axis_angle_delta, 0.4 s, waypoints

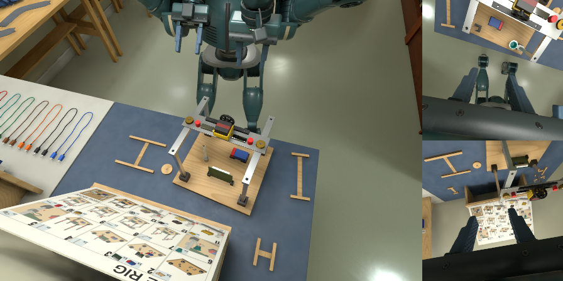R 345 -103 358, 76 -8 -64, 11 99 0, 51. L 432 89 392, 1 0 -100, -11 -99 0, 49. Base. Camera 924 76 805, -50 -12 -86, -14 99 -6

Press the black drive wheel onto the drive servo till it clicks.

right position: 0.0 0.1 -0.1; rotation: -0.48 -0.86 0.15 0.2
left position: 0.1 -0.1 -0.1; rotation: -0.58 0.66 0.47 0.4
base: -3.5 -3.8 3.1
